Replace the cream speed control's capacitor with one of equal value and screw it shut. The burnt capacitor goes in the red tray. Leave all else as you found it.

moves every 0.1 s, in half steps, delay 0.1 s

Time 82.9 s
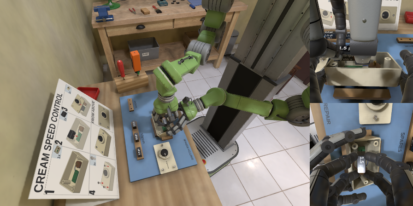C550 R508640345500600500403500476009t518488646i518513646m482511646r482489645e548596408 L509647350410537477476501597126t519574646i518426646m482435647r482572645e638618340

Ri501463476m501466479r501534480 L497502505
Ri501463476m501466479r501534480 L499504506
Ri501463476m501466479r501533480
Ri501463476m501466479r501533480 L498502504
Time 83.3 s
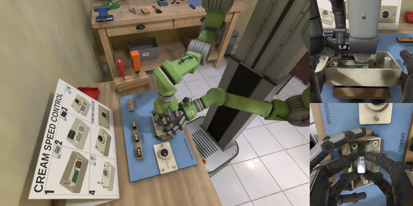C550 R508640345500600500403500476009t518488646i518513646m482511646r482489645e548596408 L509648350410538477476501597126t519574646i518426646m482436647r482572645e638618340

Ri501463476m501466479r501534480
Ri501463476m501466480r501534480
Ri501463476m501466480r501534480
Ri501463476m501466479r501533480
Ri501463476m501466479r501533480 L499504506501502504500
Ri501463476m501466479r501533480 L498506507501502507500
Ri501463476m501466480r501533480 L498506507501502507500
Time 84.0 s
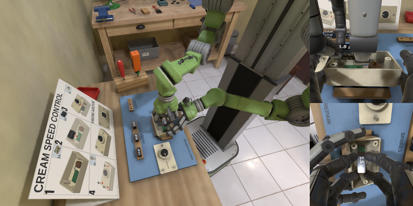C550 R508640345500600500403500476009t518488646i518513646m482511646r482489645e548596408 L509648350410537477476501597126t519574646i518426646m482436647r482572645e638619340

Ri501463476m501466480r501533480 L499506506501500507500
Ri501463476m501466480r501533480 L498506507501500507500
Ri501463476m501466479r501533480 L497504505
Ri501463476m501466479r501533480 L497504505501502504500
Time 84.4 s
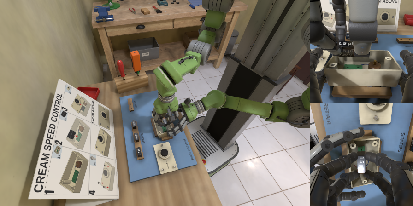C550 R508640345499600500403500476009t518488646i518513646m482511646r482489645e548596408 L509649350408532476475501597126t519574646i518426646m482435647r482572645e639620340

Ri501463476m501466480r501533480 L498504504501502507500
Ri501463476m501466480r501533480 L499506506
Ri501463476m501466480r501533480 L498506507501500504500
Ri501463476m501466480r501533480
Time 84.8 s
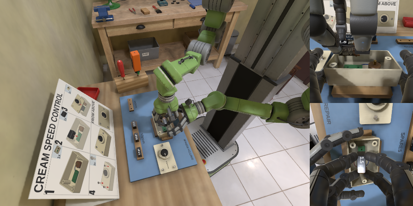C550 R508639345499600500403500476009t518488646i518513646m482511646r482489645e548596408 L510649350407529477476501597126t519574646i518426646m482435647r482572645e639620339

Ri501463476m501466480r501533480
Ri501463476m501466480r501533480 L498506504503502500500
Ri501463476m501466480r501533480
Ri501463476m501466480r501533480
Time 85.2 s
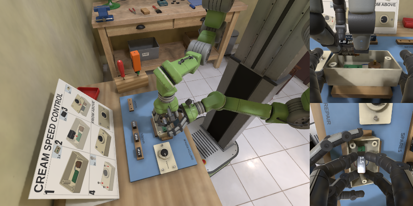C550 R508640345499600500403500476009t518488646i518513646m482511646r482489645e548596408 L510649350407528476476501597126t519574646i518426646m482435647r482571645e639620339

R498492501i501463476m501466480r501533480 Lm500512502r500496501
R497476502i501463476m501466480r501533480 Lm500501500r500499500
R490464503i501463476m501466480r501533480 L495502504503500498500t500501500m500499500r500501500
R480466503i501463476m501466480r501533480 L494496502504500489500m500499501r500502500
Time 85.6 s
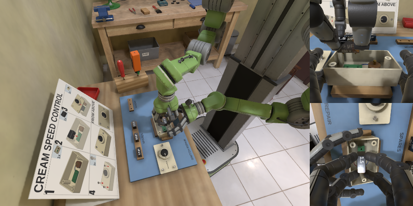C550 R508637345499600500403500476009t518488646i518513646m482511646r482489645e547595408 L510650350407528477476501597126t519574646i518426646m482434646r482571645e639620339

R480476503i501463476m501466480r501533480 L496490501505500483500m500500501r500503500
R490490503i501463476m501466480r501533480 L496488501505500483500
Ri501463476m501466480r501533480 L496488501505500483500
R501498502i501463476m501466480r501533480 L497488502505500481500
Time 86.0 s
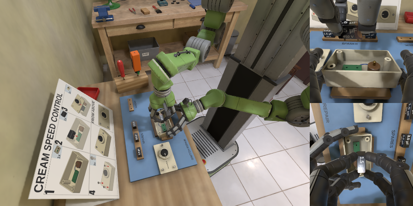C550 R504633345500600500403500476009t518488646i518513646m482511646r482489645e545591407 L508649350410537477476500597126t519575646i518426646m482431646r482575645e638619341

Ri501463476m501466480r501533480 L498488504503500485500m500503501
Ri501463476m501466480r501533480 L500492503501502492500
Ri501463476m501466480r501533480
Ri501463476m501466480r501533480
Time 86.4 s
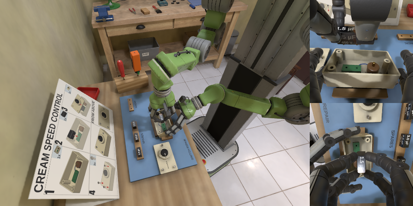C550 R504633345500600500403500476009t518488646i518513646m482511646r482489645e545591406 L508647350414547479476500597126t519575646i518426646m482431647r482575645e636617342

Ri501463476m501466480r501533480 Lm500503501
Ri501463476m501466480r501533480 Lm500499500r500491502
Ri501463476m501466480r501533480 Lm500507500r500488503
Ri501463476m501466480r501533480 Lm500511501r500487503
Ri501463476m501466480r501533480 Lr500483503
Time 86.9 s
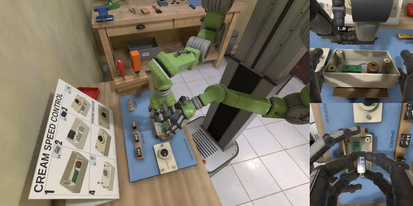C550 R504633345500600500403500476009t518488646i518513646m482511646r482489645e545591406 L508647350414547479477500597126t519575646i518426646m482431646r482570646e636617342

Ri501463475m501466479r501533480 Lr500479504
Ri501463475m501466479r501533480
Ri501463475m501466479r501533480 Lm500512503
Ri501463476m501466480r501533480 L500500500500498500500r500483503
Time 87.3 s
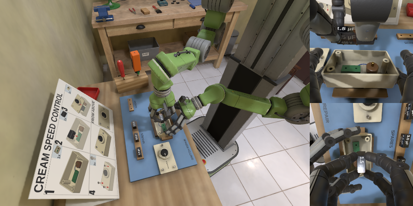C550 R504633345500600500403500476009t518488646i518513645m482511646r482489645e545591406 L508647350414547479477500597126t519575646i518426646m482431645r482566647e636617342

Ri501463476m501466480r501533480 Lm500513503
Ri501463476m501466480r501533480
Ri501463476m501466480r501533480
Ri501463476m501466480r501533480
Ri501463476m501466480r501533480
Ri501463476m501466480r501533480 L501498502498500504500
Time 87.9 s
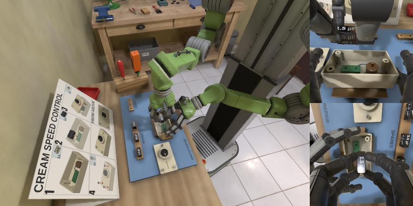C550 R504633345500600500403500476009t518488646i518513645m482511646r482489645e545591406 L508647350414547479476499597126t519575646i518426646m482431645r482566647e636617342

Ri501463476m501466480r501533480 L504500502498500507500
Ri501463476m501466480r501533480 L504500502497500512500
Ri501463476m501466480r501533480 L504498502497500515500
Ri501463475m501466479r501533480 L507498502495500517500
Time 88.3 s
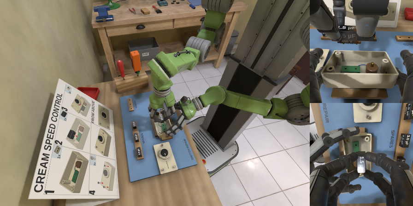C550 R504633345500600500403500476009t518488646i518513645m482511646r482489645e545591406 L508647351411541479477499597126t519575646i518426646m482431645r482566647e637618341

Ri501463475m501466479r501533480 L507498502494500515500
Ri501463476m501467480r501533480 L505498503496500514500
Ri501463476m501467480r501533480 L504496502497500512500
Ri501463475m501467479r501533480 L504498502497500510500
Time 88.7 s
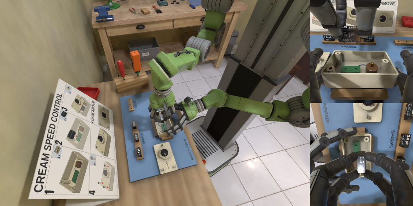C550 R504633345500600500403500476009t518488646i518513645m482511646r482489645e545591406 L509647351408531478477500597126t519575646i518426646m482430645r482566647e639619340

Rt499527484i501463475m501466479r501533480 L502502503
Ri501463475m501466479r501533480 L501504502
Ri501463476m501467480r501533480 L501506502
Ri501463476m501467480r501533480 L503508500
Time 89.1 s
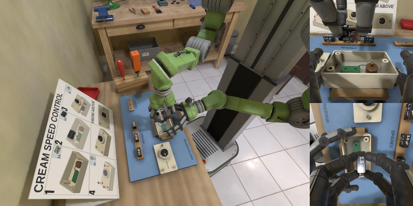C550 R504633345500600500403500476009t518488646i518513645m482511646r482489645e545591406 L509647351407528478477500597126t519575646i518426646m482430645r482566647e640620339

Ri501463476m501467480r501533480 L504508502
Ri501463475m501466479r501533480 L504508502
Ri501463475m501466479r501533480 L502508503
Ri501463476m501467480r501533480 L501506502
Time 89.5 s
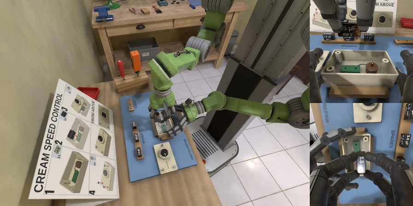C550 R504633345500600500403500476009t518488646i518513645m482511646r482489645e545591406 L510649351407528478477500597126t519575646i518426646m482430645r482566647e640620339

Ri501463476m501467480r501533480 L501502502
Ri501463476m501467480r501533480
Ri501463475m501467479r501533480 L501500502
Ri501463475m501467479r501533480
R493494511500504500500i501463476m501467480r501533480 Lm500507502r500491502
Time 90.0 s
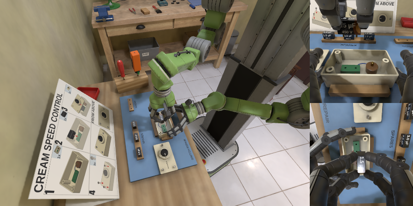C550 R504633345500600500403500476009t518488646i518513645m482511646r482489645e545591406 L510650351407528478477499597126t519575646i518426646m482430645r482566647e640620339

R475482530498510501500i501463476m501467480r501533480e496498514 Lm500501500r500499500
R458480543495518504500e493502521 Lm500499500r500501500
R449488542495528507500e492508519 Lm500499500r500501500
R446496538493534508500 Lm500498500r500501500e500494500
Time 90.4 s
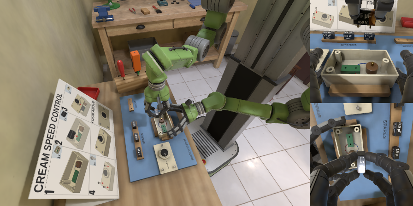C550 R497630351498600498401498486009t518488646i518513645m482511646r482489645e544591409 L510650351407528478477499597126t519575646i518426646m482429645r482567646e640621339

R443500534493536508500
R445502533495536509500 Lr500501501
R445502533495536509500
R445500533495536509500
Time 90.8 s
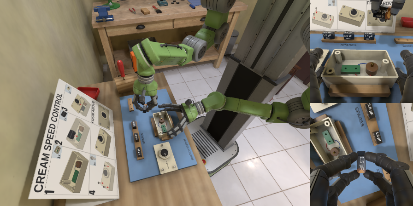C550 R485630358491600495401492513009t518488646i518513645m482511646r482489645e542593412 L510650351407528478477500597126t519575646i518426646m482427644r482569647e640620339

R443500534495534509500e486516508 Le500498500
R443500534493534511500
R445500533493536511500i501463476m501467480r501532481 Lr500499500
R445500533495536509500i501463476m501467480r501532481
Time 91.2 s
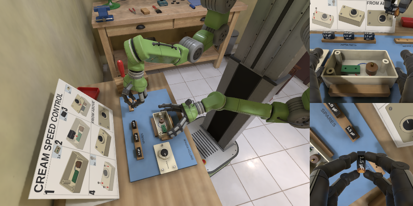C550 R472630365484598494409487538009t518488646i518513645m482511645r482489645e539596414 L510650351407528478477500597126t519575646i518426646m482427644r482570647e640620339

R445500533495536509500 Lr500498500
R445500533493536511500i501463476m501468481r501532481 L501486502
R445500533493536511500i501463476m501468481r501532481 L501462502
R445500533493536511500i501463476m501468481r501532481 L498442501
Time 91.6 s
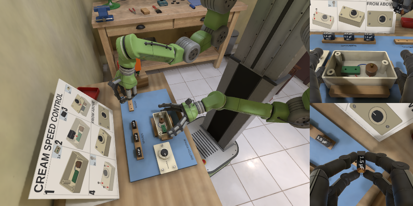C550 R461631371477597494421485559009t519488646i518513645m482510645r482489645e535597415 L510649351407529478477500597126t519575646i518426646m482427644r482568647e640620339

R446500532495534509500i501463476m501468481r501532481 L496440501499502498500m500499501r500503500
R446500532495534509500i501463476m501468481r501532481 L487446500498508491500t500499500m500497501r500506500
R443500532493536511500i501463476m501469481r501532481 L478458497496516482500m500498502
R443500532493536511500i501463476m501469481r501531481 L475466487497520477500m500500501e482486535
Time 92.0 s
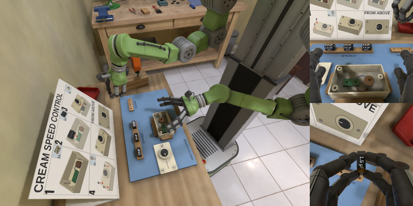C550 R447631379469595497443484580009t519488646i518513645m482510645r482490645e531597416 L508637351407533481481502598126t519575646i518426646m482424645r482573647e640617340

R443500532495536509500i501463476m501469481r501531481 L479470470496524475500m500502501e477494541
R443500532495536509500i501463476m501469481r501531481e472502499 L486476463496526475500e470498539
R445500530493536511500i501463475m501469481r501531481 L493482465496526475500e461498531
R446500532493536511500i501462475m501473484r501521488 L497488467497526474500
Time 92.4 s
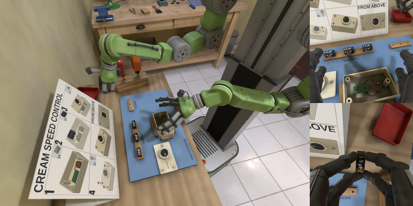C550 R436631385464593501464485592009t519487646i518513645m482507644r482495643e525596415 L503632346412547494496506600126t519574646i518426646m482426646r482574647e635615348

R445500530493534511500i501462475m501473484r501521488 L498486466497526474500
R445500530495534509500i501462475m501473484r501521488 L499488463497526474500
R445500530495536509500i501462474m501473484r501521488 L501488459497524474500
R445500530493536511500i501462474m501473484r501521488 L503488455497524474500
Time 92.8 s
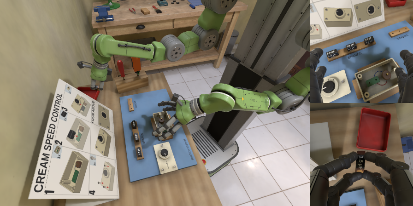C550 R422632393459591508493488599009t519487646i518512645m482507644r482496643e518594415 L503630337424564510518507598126t519574646i518426646m482426646r482574647e624613351

R445500530493536511500i501462474m501473484r502521488 L503490452495524474500
R445498530493536511500i501462474m502473484r502520488 L502490450495524474500
R445498530495536509500i501462474m502473484r502520488 L502488450496524472500
R451500526495532509500i501462474m502473484r502520488 L501490456496522475500
